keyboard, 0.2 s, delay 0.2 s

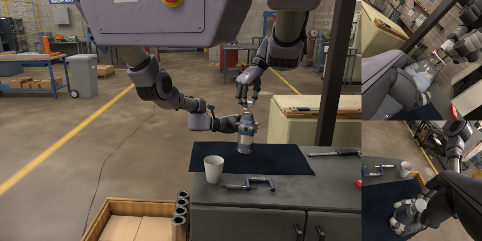R 254 306 1032, 1 100 0, -86 1 -52, 25, tips 15 27 124, 22 67 125, 5 66 125, -12 43 56, -28 40 51. L 273 400 1014, 78 14 -61, -61 0 -79, 26, tips 15 -26 122, 23 -69 124, 5 -64 124, -13 -72 120, -36 -83 109. Base. Camera 515, -1 34 94, 100 3 0

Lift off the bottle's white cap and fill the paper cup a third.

R> d1 r6 e7 x15 thumb 0 3 -1 index 0 -1 0 middle 0 -2 -1 L> x15 little 0 1 1
